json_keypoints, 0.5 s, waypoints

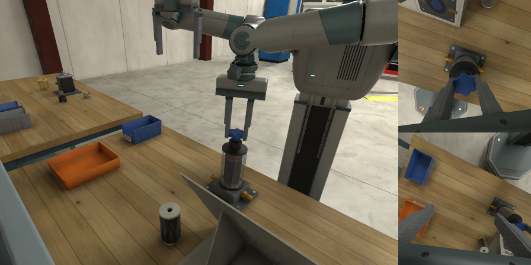R 407 -485 417, 0 0 -100, 0 100 0, 128. L 502 -234 222, 0 0 -100, 17 -99 0, 41. Base. Camera 1091 -75 536, -80 -38 -46, -44 90 2
{"right": {"points": [406.8, -485.8, 537.4, 406.5, -559.3, 417.1, 406.5, -411.3, 417.7]}, "left": {"points": [501.8, -234.3, 342.1, 507.4, -264.3, 222.2, 497.2, -204.4, 222.1]}, "base": [0.0, 0.0, 0.000]}

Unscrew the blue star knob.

{"right": {"points": [406.5, -485.7, 537.8, 406.2, -559.2, 417.5, 406.2, -411.2, 418.1]}, "left": {"points": [500.5, -234.3, 342.2, 510.7, -237.0, 222.2, 490.6, -230.4, 222.2]}, "base": [0.0, 0.1, 0.000]}
